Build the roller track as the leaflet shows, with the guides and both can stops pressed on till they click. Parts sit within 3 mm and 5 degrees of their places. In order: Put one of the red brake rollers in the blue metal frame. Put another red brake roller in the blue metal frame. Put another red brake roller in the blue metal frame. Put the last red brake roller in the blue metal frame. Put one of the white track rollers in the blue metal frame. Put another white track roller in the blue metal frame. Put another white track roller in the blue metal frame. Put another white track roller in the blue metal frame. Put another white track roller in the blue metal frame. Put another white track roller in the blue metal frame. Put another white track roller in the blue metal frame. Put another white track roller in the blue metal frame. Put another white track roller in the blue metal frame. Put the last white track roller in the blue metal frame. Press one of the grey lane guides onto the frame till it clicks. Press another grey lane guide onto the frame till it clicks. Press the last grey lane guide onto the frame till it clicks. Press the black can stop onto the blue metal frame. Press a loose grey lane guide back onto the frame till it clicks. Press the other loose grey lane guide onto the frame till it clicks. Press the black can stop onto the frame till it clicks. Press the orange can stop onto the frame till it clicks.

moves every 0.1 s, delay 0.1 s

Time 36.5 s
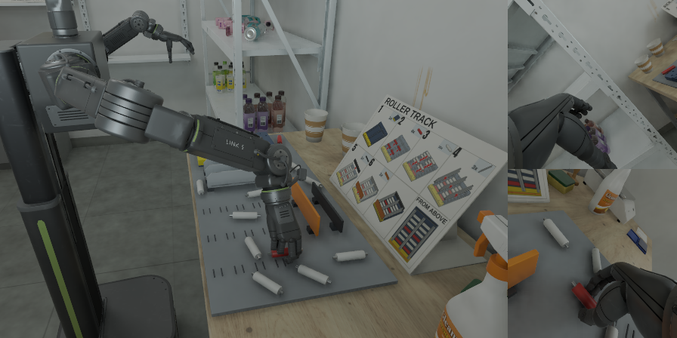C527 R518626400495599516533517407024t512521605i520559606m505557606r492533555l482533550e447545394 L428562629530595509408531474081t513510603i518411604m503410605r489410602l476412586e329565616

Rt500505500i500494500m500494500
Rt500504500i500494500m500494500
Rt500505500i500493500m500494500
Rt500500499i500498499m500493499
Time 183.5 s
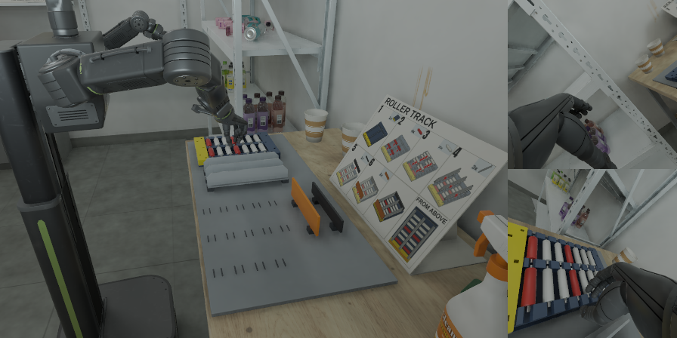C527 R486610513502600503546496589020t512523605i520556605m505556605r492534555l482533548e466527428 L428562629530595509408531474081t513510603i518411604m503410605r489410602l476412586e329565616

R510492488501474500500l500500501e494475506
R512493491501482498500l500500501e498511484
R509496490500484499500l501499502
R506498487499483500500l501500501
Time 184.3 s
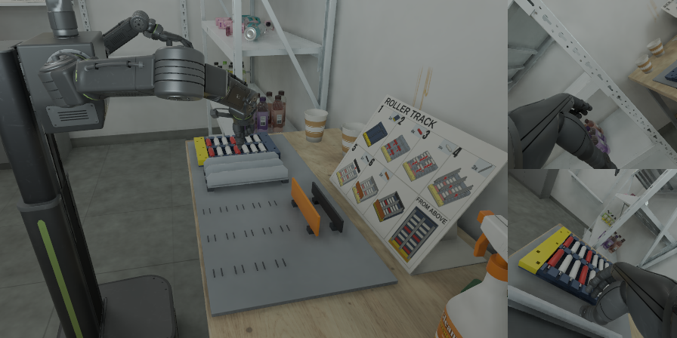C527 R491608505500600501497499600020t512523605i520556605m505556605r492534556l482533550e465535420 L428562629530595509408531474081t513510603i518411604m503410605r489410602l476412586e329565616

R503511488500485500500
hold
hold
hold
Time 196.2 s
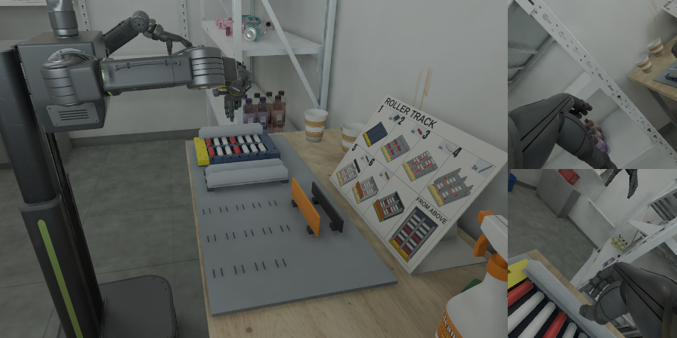C527 R482600555501600508475492596023t513522605i520558606m505557606r492534553l482534548e471538458 L428562629530595508408531474081t513510603i518411604m503410605r489410602l476412586e329565616

R515483420l500500501e498487432
R515492416497502501500r500499501l500500501e493492430
R515497415497502501500e489499432
R515502416496502501500e485505434
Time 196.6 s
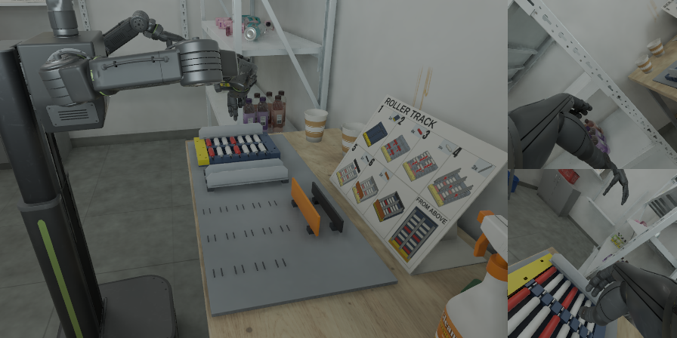C527 R486595533501600506477494597024t513521605i520558606m505558605r492534555l482533549e471534441 L428562629530595508408531474081t513510603i518411604m503410605r489410602l476412586e329565616

R516506417e482507439
R516512418497501501500
R515519421497501501500
R511529435497501501500
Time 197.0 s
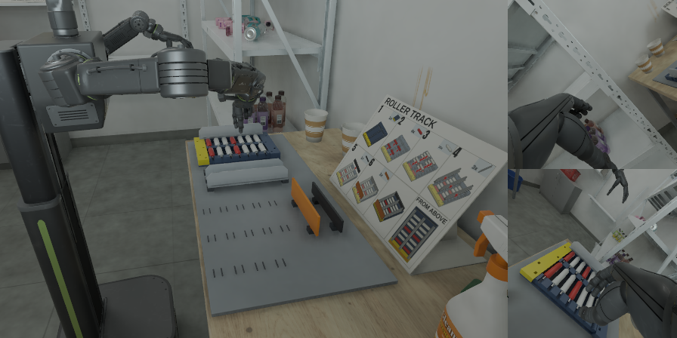C527 R492596507501600503479497598024t513521605i520558606m505558605r492534555l482533549e465536420 L428562629530595508408531474081t513510603i518411604m503410605r489410602l476412586e329565616

R507536451
R504536471e494515488
R502530485e500510499
R500519495l501499501e501507501
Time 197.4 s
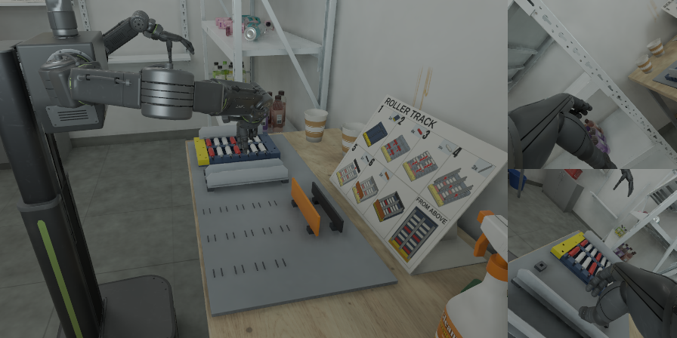C527 R495606490500600501480499598024t513521605i520558606m505558605r492534555l482533549e460542410 L428562629530595509408531474081t513510603i518411604m503410605r489410602l476412586e329565616

Re502503503
R499503499
hold
hold
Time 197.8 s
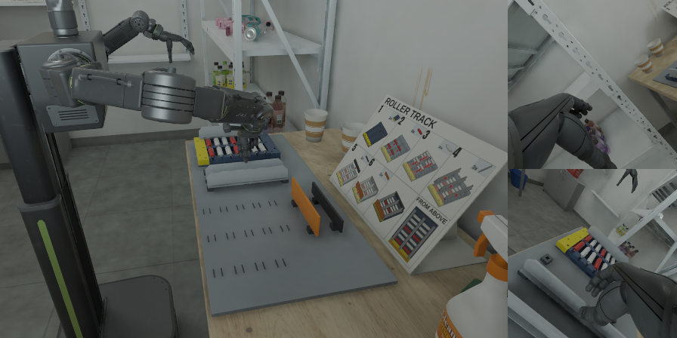C527 R495611489500600501480499598024t513521605i520558606m505558605r492533555l482533550e461543410 L428562629530595509408531474081t513510603i518411604m503410605r489410602l476412586e329565616

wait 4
R499499500
hold
hold
R499506500
R499512500
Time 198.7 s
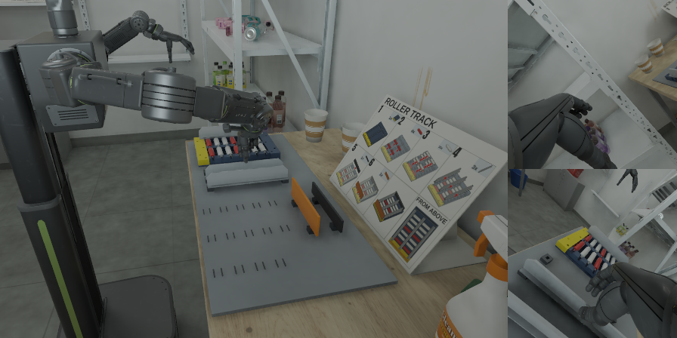C527 R495612489500600501480499598024t513521605i520558606m505558605r492533555l482533550e461543410 L428562629530595509408531474081t513510603i518411604m503410605r489410602l476412586e329565616

R499518499
R499519499
R499516499
R500511499
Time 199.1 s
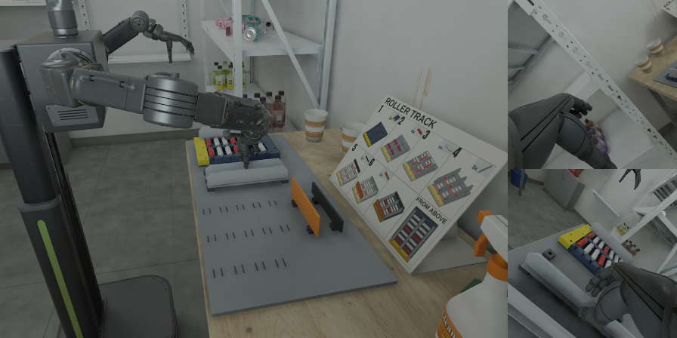C527 R495617489499600501479499598024t513521605i520558606m505558605r492533555l482533550e461546411 L428562629530595509408531474081t513510603i518411604m503410605r489410602l476412586e329565616

R500506499
hold
hold
R499500499
hold
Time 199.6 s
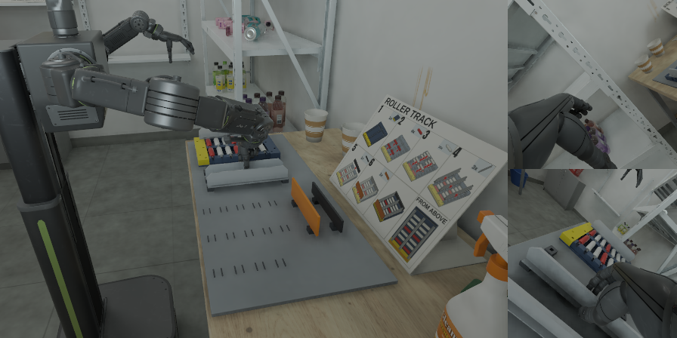C527 R495619489500600501480499598024t513521605i520558606m505558605r492533555l482533550e462547412 L428562629530595509408531474081t513510603i518411604m503410605r489410602l476412586e329565616

hold
R499500499t500506500i500494500m500495500
hold
Rt500506500i500493500m500495500
R499500500t500506500i500493500m500494500
Rt500505500i500493500m500495500
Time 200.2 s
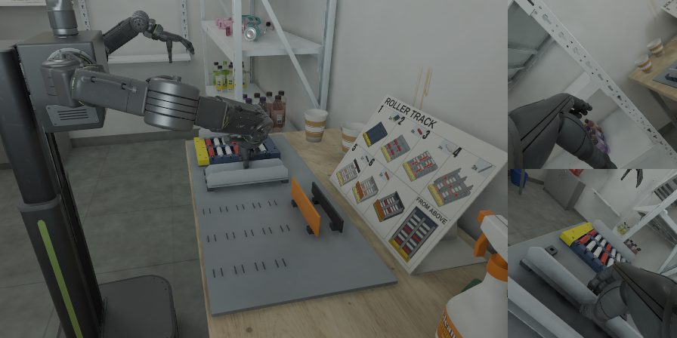C527 R495619489500600501480499598013t513527605i520552606m505553605r492533555l482533550e461547412 L428562629530595509408531474081t513510603i518411604m503410605r489410602l476412586e329565616

Rt500505500i500493500m500494500
R499500499t500506499i500494499m500494499
Rt500502500i500497499m500494500
Rt500509497i498493498m500497498
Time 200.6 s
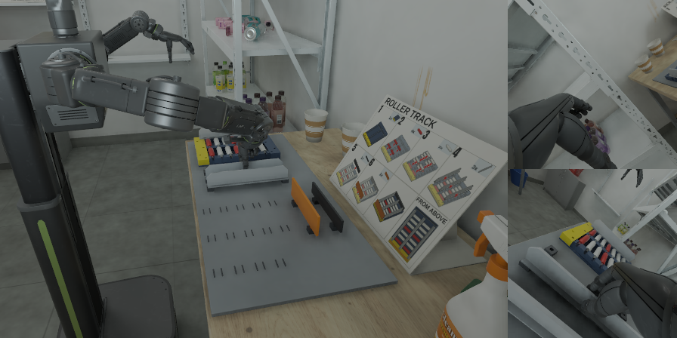C527 R495619489500600501480499598001t513531605i521545606m505545606r492533555l482533550e462547412 L428562629530595509408531474081t513510603i518411604m503410605r489410602l476412586e329565616

Rt502524489i496487494m499492494r500501498l500500498
Rt505536479i494481491m499486490r500500497
Rt506537477i493479489m499484490l501500498
R499498499m499484490r500500498l501500498
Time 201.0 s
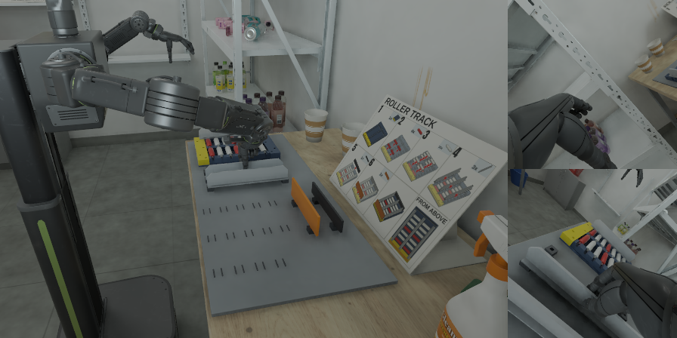C527 R495620489500600501480499598000t513534604i521544606m505544604r492534554l482533549e462547412 L428562629530595509408531474081t513510603i518411604m503410605r489410602l476412586e329565616

R499496499r500500498
R499494499r500500498l500500498
R499491499
R498487503i493478488r500500498l500500498
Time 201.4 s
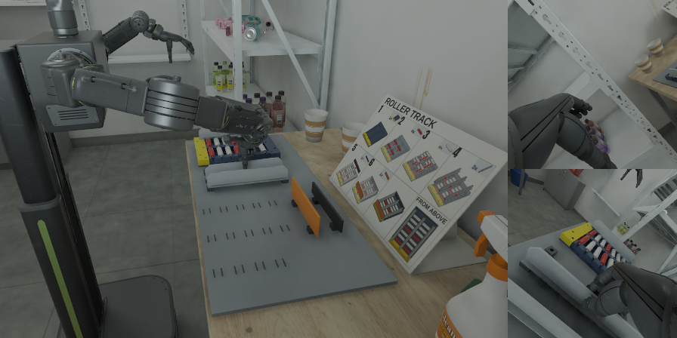C527 R495618489500600501480499598000t513534604i521544606m506544604r492533551l483533546e461547411 L428562629530595509408531474081t513510603i518411604m503410605r489410602l476412586e329565616

R497481510
R494477524e508486515
R491477542r500501498l500501499e514483528
R488480558
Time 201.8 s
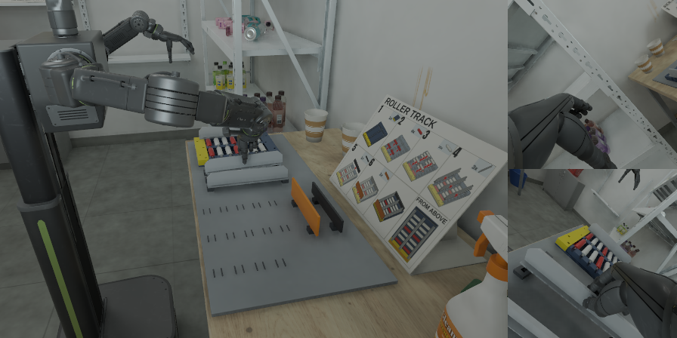C527 R494614492500600501480499598000t513534604i520544606m506544604r492533549l482533545e462545412 L428562629530595509408531474081t513510603i518411604m503410605r489410602l476412586e329565616

R486483568
R485486574500500500500
R484489575e517490564
R484493573500500500500r499501499l500501499
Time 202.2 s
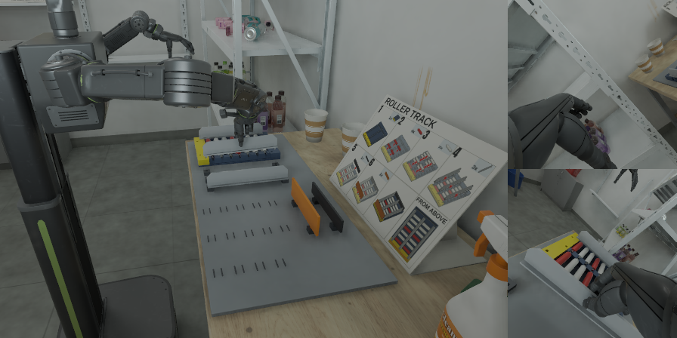C527 R491608512499600500480500598000t513534604i520544606m506544604r492534548l482534544e468540427 L428562629530595509408531474081t513510603i518411604m503410605r489410602l476412586e329565616

R485498569
R488505556
R492513536
R496515517
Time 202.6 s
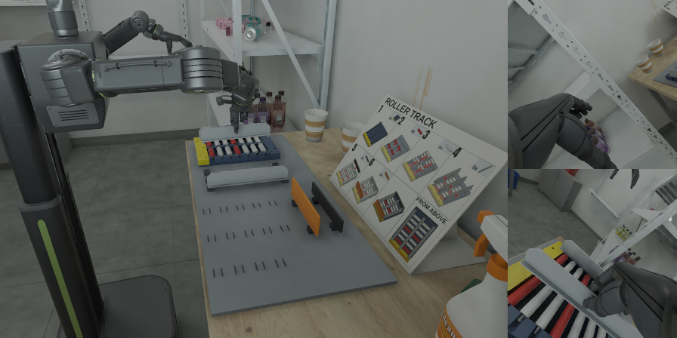C527 R486608537499600499479501598000t513534604i520544606m506544604r491535547l482535543e472540449 L428562629530595509408531474081t513510603i518411604m503410605r489410602l476412586e329565616

hold
hold
hold
hold
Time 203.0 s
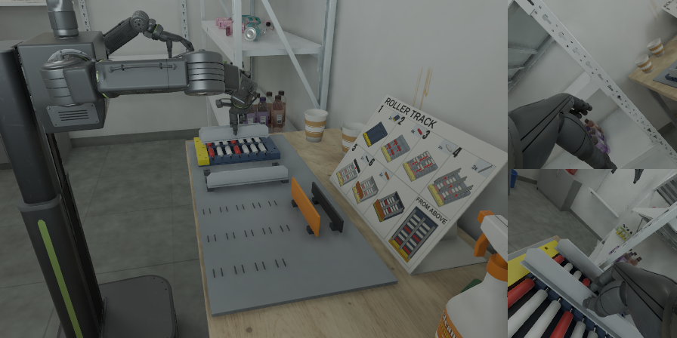C527 R486611539499600500480500598000t513534604i520544606m506544604r491535547l482535543e472542451 L428562629530595509408531474081t513510603i518411604m503410605r489410602l476412586e329565616

hold
R499501498502501501500
R499502498504502502500
R499503498504502503500
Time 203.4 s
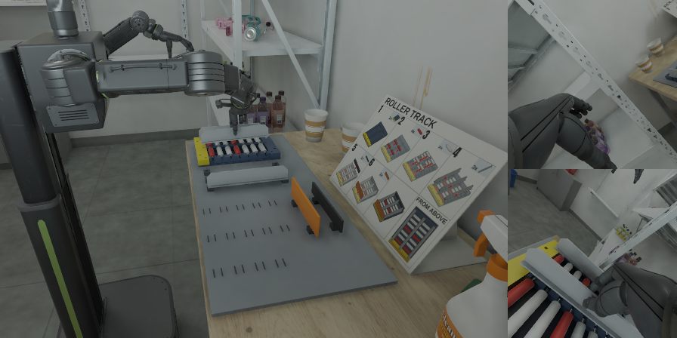C527 R486611540499600500480500598000t513534604i520544606m506544604r491535547l482535543e472542451 L428562629530595508408531474081t513510603i518411604m503410605r489410602l476412586e329565616

R499504498
R499505499
R499505499
R499504499t506536477m498485491r500501500e500501504
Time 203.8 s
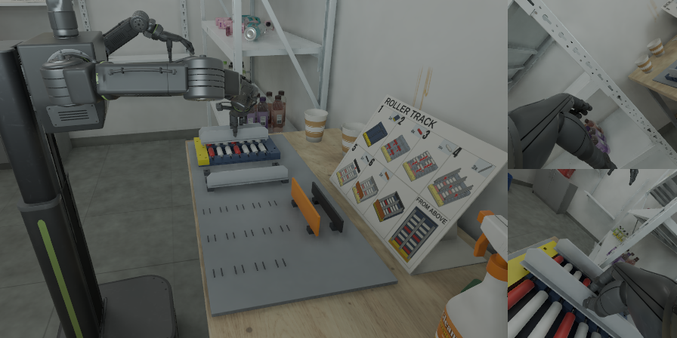C527 R486613539496600504481496598000t513534604i520544606m506544604r491535547l482535543e472545449 L428562629530595509408531474081t513510603i518411604m503410605r489410602l476412586e329565616

R499504499
R499504499
R499504499
R499504498
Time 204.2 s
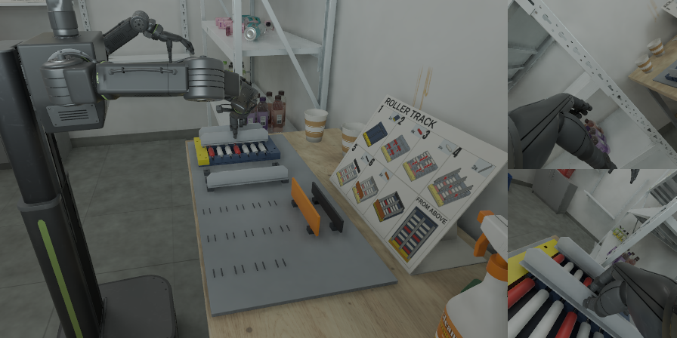C527 R486615539496600504482496598000t513534604i520544606m506545604r491536547l482535543e472545450 L428562629530595509408531474081t513510603i518411604m503410605r489410602l476412586e329565616

R499503498
R499502498
hold
hold
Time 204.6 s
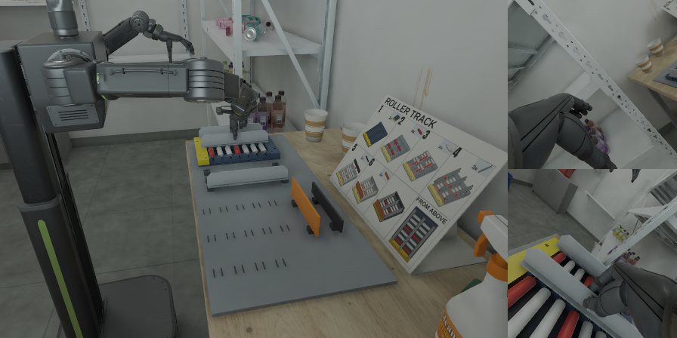C527 R486616539496600504481496598000t513534604i520544606m506545604r491536547l482535543e472546450 L428562629530595508408531474081t513510603i518411604m503410605r489410602l476412586e329565616

hold
R499502499
R499505499
R499506499
R499508499
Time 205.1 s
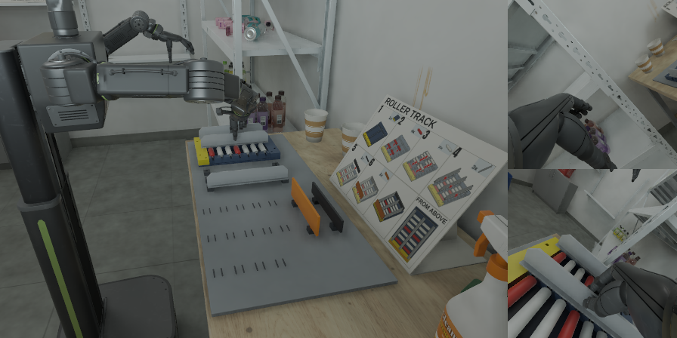C527 R486616539496600504482496598000t513534604i520544606m506545604r491536547l482535543e472546450 L428562629530595509408531474081t513510603i518411604m503410605r489410602l476412586e329565616

R499508499
R499508499
hold
Ri494479489m498484490
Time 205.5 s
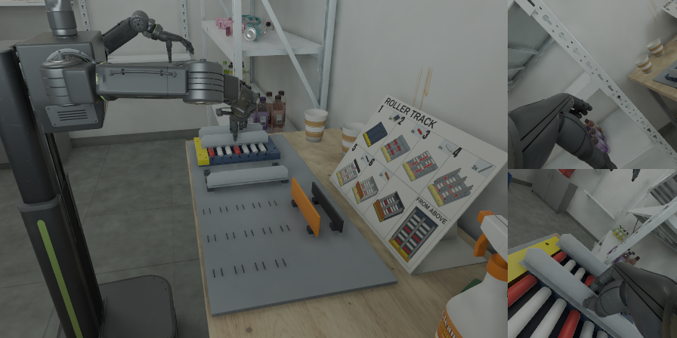C527 R486617539497600504482495598000t513534604i520544606m506544604r491536547l482535543e472547450 L428562629530595509408531474081t513510603i518411604m503410605r489410602l476412586e329565616

R499505499
R499503499
hold
R499503499
hold
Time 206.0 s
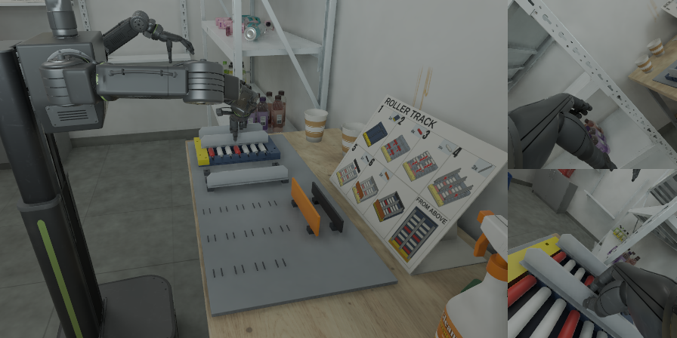C527 R486616539497600504482496598000t513534604i521544606m505544604r491536547l482535543e472547450 L428562629530595509408531474081t513510603i518411604m503410605r489410602l476412586e329565616

hold
R499503499t505533480i494481490m499485491
Rt503526486i495485493m499489494r500501499l500501499
R499502499t502519492i497489495m500493497
R499501499t501514495i497491497m500495498
R499500498t501512496i496493498m499497499
R499498498t501510497i497494498m499498499
R499497498t501508497i498495498m499499499r500499501l501499501
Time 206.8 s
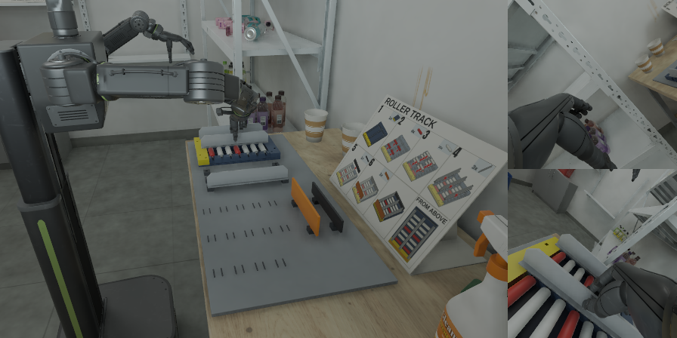C527 R486616540496600504482496598000t513532605i520544606m505545605r491537546l481536542e472547450 L428562629530595509408531474081t513510603i518411604m503410605r489410602l476412586e329565616

Rt501507498i499496499m500499500r500499502l501499502
R499497498t500506498r500499503l501499502
Ri499497499m500499500r500499503l500499502
Rt500505499l500499502
R499498499r500499502l500499502
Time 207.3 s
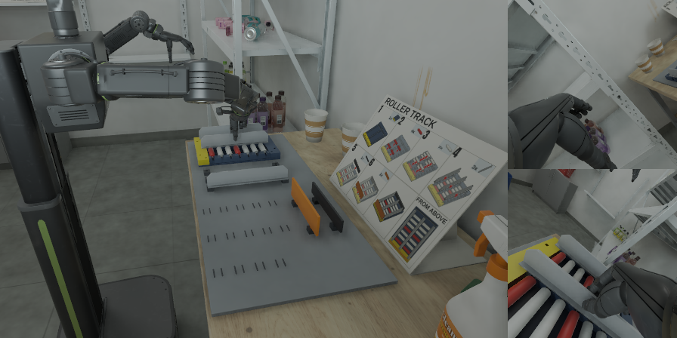C527 R486616539496600504482496598001t513531605i520544606m505545605r492534551l482533546e472546450 L428562629530595508408531474081t513510603i518411604m503410605r489410602l476412586e329565616

Rr500500502l500500502
Ri499497499r500500502
Rt501505498l501500501
hold
Rt500502500i500499500m500499500
Rt500500501i501500500m500500501l499500500
R500497498t500499500i500501500m500501500r500500499
Rt500499499i500502500m500502499
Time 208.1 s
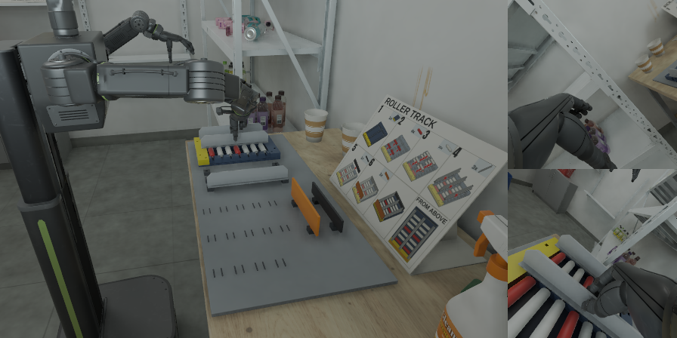C527 R486616540496600504482496598002t513530606i521544606m505545606r492534552l482533547e472546450 L428562629530595508408531474081t513510603i518411604m503410605r489410602l476412586e329565616

R499494498t500498499i499503500m500503499
R499486498t500497500i500504501m500504500
R499474497t500493500i500513499m500508500r500500502l501500501e499482496
R500461494t500492499i501517497m500510500
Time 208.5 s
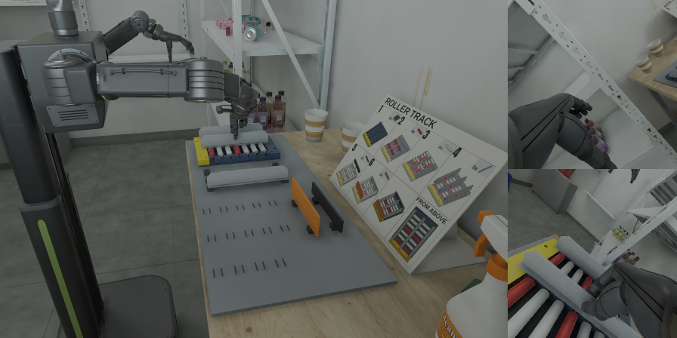C527 R486613539497600504482496598008t513527605i520546607m505549605r492534552l481533547e472544449 L428562629530595508408531474081t513510603i518411604m503410605r489410602l476412586e329565616

R503460480t500494499i500511497m500507500r500499502l501500501
R508470457499500499500t500497500i500504500m500503500r500500502l500500501
R512484436i500499501l500500501e492492445
R515495423499499499500r500500501l500500501e488497439
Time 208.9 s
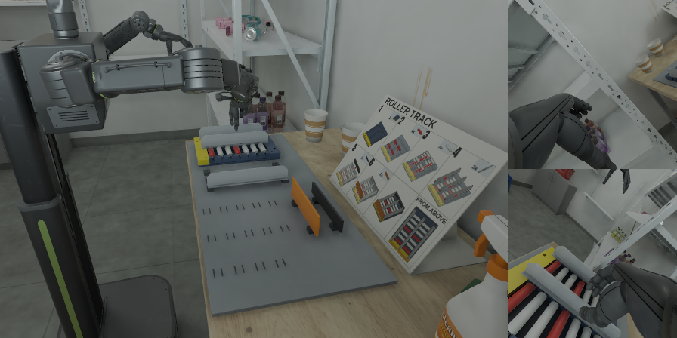C527 R487602532498600503482496598025t513521604i520559605m505558605r492534554l482533549e471538438 L428562630530595508408531474081t513510603i518411604m503410605r489410602l476412586e329566616

R516502419499499499500t500501500
R515507418i500499500
R515510419498499500500
R515512419498499500500e476512449
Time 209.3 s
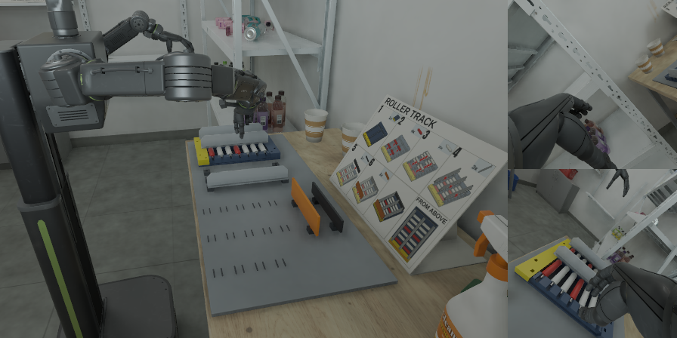C527 R493602507499600503481497598024t513521605i520558605m505557605r492534555l482533549e465540418 L428562629530595508408531474081t513510603i518411604m503410605r489410602l476412586e329565616

R514514424498499499500e476509456
R511515432e478508464
R508517447
R504518465
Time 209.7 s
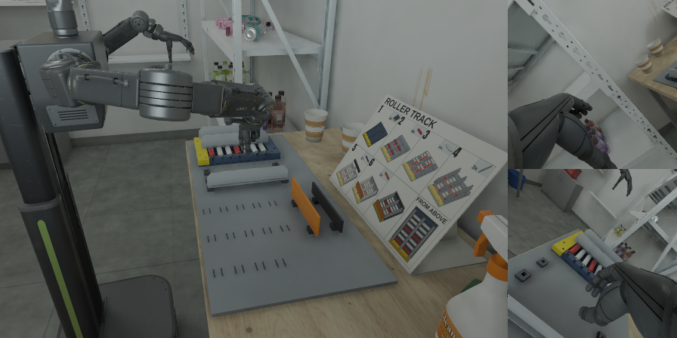C527 R497607483500600502480498598024t513521605i520557605m505557605r492534555l482533549e457543406 L428562629530595509408531474081t513510603i518411604m503410605r489410602l476412586e329565616

R502515481
hold
R500504497499500500500
hold
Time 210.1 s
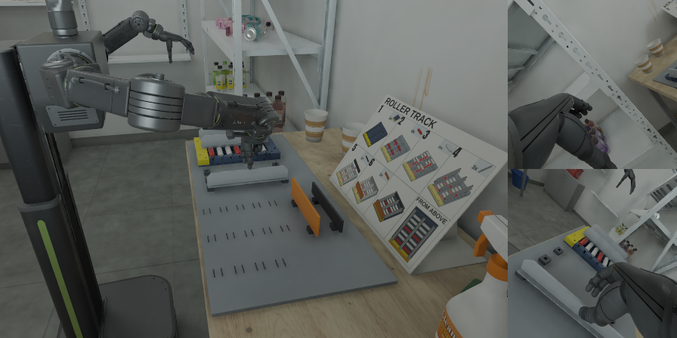C527 R498611477500600501480499598024t513521605i520557605m505557605r492534555l482533549e456545404 L428562629530595509408531474081t513510603i518411604m503410605r489410602l476412586e329565616

hold
hold
R499506499
R498512499
